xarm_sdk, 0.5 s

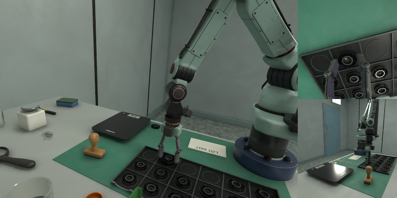R 265 164 27, 0 0 -100, -100 0 0, 39. Camera 142 593 338, 41 -86 -30, -89 -44 6
arm.set_servo_cartesian([265.0, 164.0, 27.3, 179.8, 0.1, -90.1])
arm.set_gripper_position(357)

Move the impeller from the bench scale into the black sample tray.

arm.set_servo_cartesian([264.9, 163.8, 19.6, 179.8, 0.2, -90.1])
arm.set_gripper_position(497)
